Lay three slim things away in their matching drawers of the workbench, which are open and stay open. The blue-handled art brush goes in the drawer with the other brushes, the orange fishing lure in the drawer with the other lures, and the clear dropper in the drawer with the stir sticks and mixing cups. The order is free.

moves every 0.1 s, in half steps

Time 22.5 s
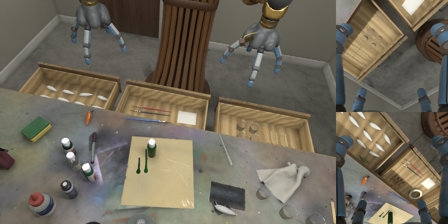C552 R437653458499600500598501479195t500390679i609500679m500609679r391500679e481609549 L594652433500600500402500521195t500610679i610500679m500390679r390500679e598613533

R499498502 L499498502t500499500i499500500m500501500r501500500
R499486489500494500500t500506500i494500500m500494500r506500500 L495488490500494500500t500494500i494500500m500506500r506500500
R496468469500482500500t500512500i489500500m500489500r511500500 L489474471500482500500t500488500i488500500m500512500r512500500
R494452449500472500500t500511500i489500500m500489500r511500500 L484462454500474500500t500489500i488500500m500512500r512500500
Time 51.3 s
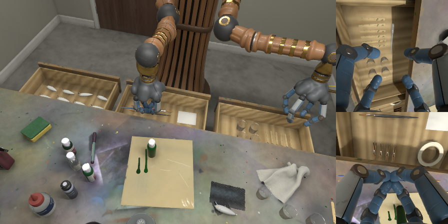C552 R491694405500600500565500424008t500483673i511495673m499511673r488500673e510644506 L651689398494597475554482418075t500547679i547500678m500453679r453500679e572637478

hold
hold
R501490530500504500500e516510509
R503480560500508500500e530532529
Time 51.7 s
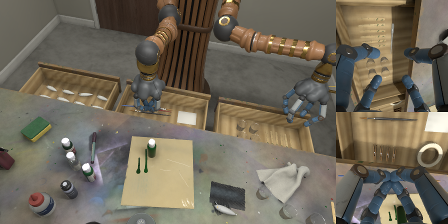C552 R492692409500600500564500423008t500483673i511495673m499511673r488500673e512645507 L651689397494597475554482418075t500547679i547500678m500453679r453500679e573638478

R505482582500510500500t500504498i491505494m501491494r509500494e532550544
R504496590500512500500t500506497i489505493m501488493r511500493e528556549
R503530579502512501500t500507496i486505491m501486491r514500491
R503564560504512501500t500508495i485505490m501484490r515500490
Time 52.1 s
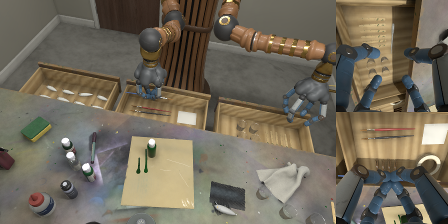C552 R493695425500600498557499418007t500484673i511495673m499511673r489500673e519659520 L651689398494597475554482418075t500547679i547500678m500453679r453500679e573637478

R501586534504510499500
R499594515503506499500t500505497i488505492m501488492r512500492
R498596506t500503499i491505495m501491495r509500495
R499596504t500505498i489505493m501489493r511500493e491520516
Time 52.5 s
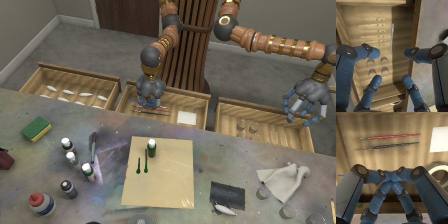C552 R493716428500600501554500416007t500484674i511495673m499511673r489500673e518668527 L651689398494597475554482418075t500547679i547500678m500453679r453500679e573637478

R499590504t500507496i486505491m501486491r514500491e492516512
R499584504t500508495i485505490m501485490r515500490e488514511
R499576504
R499566504
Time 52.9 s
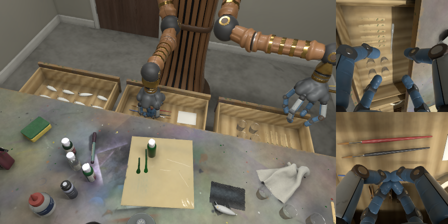C552 R493735428500600501554501416007t500485673i511495673m499511673r489500673e515671530 L651689398494597475554482418075t500547679i547500678m500453679r453500679e573637478

R499554502
R497544501
R497532503
R499520504
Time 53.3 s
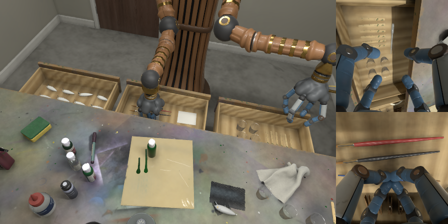C552 R493744428500600501554500416006t500485673i511495673m499511673r489500673e513673531 L651689398494597475554482418075t500547679i547500678m500453679r453500679e573637478

R499510502t500505497i488505492m501488492r512500492
Rt500502499i492505495m501492495r507500495
hold
hold
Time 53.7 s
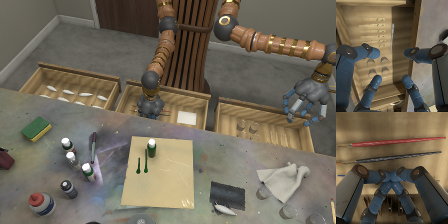C552 R493745428500600500554500416007t500484674i511496673m499511673r488500673e513673531 L651689398494597475554482418075t500547679i547500678m500453679r453500679e573637478

Ri492504495
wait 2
R499500502
hold
R499498502
Rt500498501i498504499m501497499r502500499
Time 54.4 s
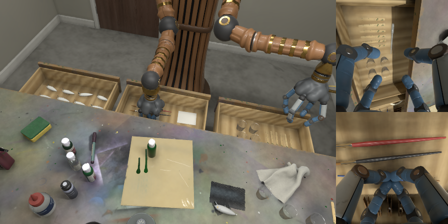C552 R493745428500600500554500416007t500484674i511496673m499511673r488500673e513673531 L651689398494597475554482418075t500547679i547500678m500453679r453500679e573637478

Rt500497502i500504500m501499500r501500500
Rt500499501i500502500m501499500r501500500
Rt500502499i499499499m500499499r501500499
Rt500501499i500499499m500500499r500500499
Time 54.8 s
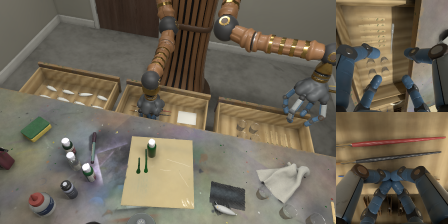C552 R493745428500600500554500416010t500483675i512496674m499512674r487499674e513673531 L651689398494597475554482418075t500547679i547500678m500453679r453500679e573637478

Rt500499499i501499499m500501499r499500499
Rt500496500i506501501m500507501r494501501
Rt500495503i510503504m500510504r491501504
Rt500494504i510503505m501511505r490500505
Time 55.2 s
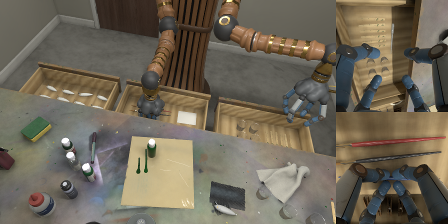C552 R493745428500600500554500416020t500480675i519498676m499519676r481500676e513673531 L651689398494597475554482418075t500547679i547500678m500453679r453500679e573637478

Rt500494503i508502503r493500503
R499486504t500494503i504501502m501506502r494500502
R499462504i503501501
R499432502
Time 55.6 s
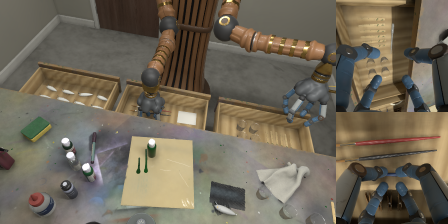C552 R493739428500600500554500416033t500473679i525499678m500526678r474500678e514673531 L651689398494597475554482418075t500547679i547500678m500453679r453500679e573637478

R497410501e516478482
R497400501i501501501e518472477
R499396502r499500501e513470473
R499394502t500494500i507500501m500506501r494500501e511466472
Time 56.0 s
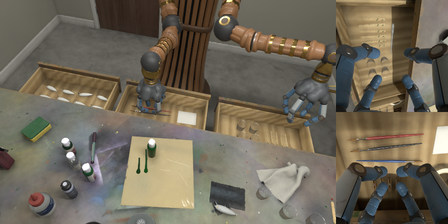C552 R494717428500600499554499416034t500473679i527500679m500527679r473500679e518669529 L651689398494597475554482418075t500547679i547500678m500453679r453500679e573638478

R497396503t500489500i512500500m500512500r488500500
R497402501t500485500i516500500m500516500r484500500
R497410501t500485500i516500500m500516500r484500500
R497420501e521456469
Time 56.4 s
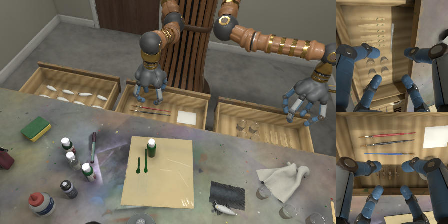C552 R493697428500600499554499416069t500455679i544500679m500544679r456500679e519663524 L651689398494597475554482418075t500547679i547500678m500453679r453500679e573637478

R497434501e537448472
R501454503t500499500e532456479
R499478502e515474488
hold
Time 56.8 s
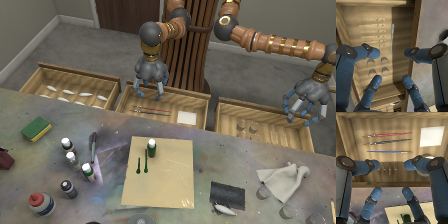C552 R494689428500600500554500416075t500453679i547500679m500547679r453500679e526656520 L651689398494597475554482418075t500547679i547500678m500453679r453500679e573637478

hold
hold
hold
hold
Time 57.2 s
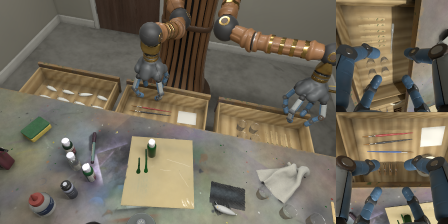C552 R493689428500600500554500416075t500453679i547500679m500547679r453500679e526656520 L651689398494597475554482418075t500547679i547500678m500453679r453500679e572637478

hold
hold
hold
hold
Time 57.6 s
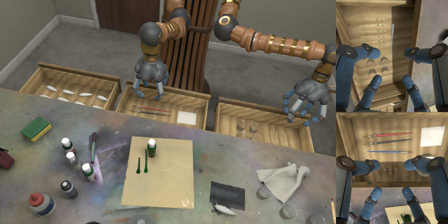C552 R493689428500600500554500416075t500453679i547500679m500547679r453500679e526656520 L651689398494597475554482418075t500547679i547500678m500453679r453500679e573637478

done
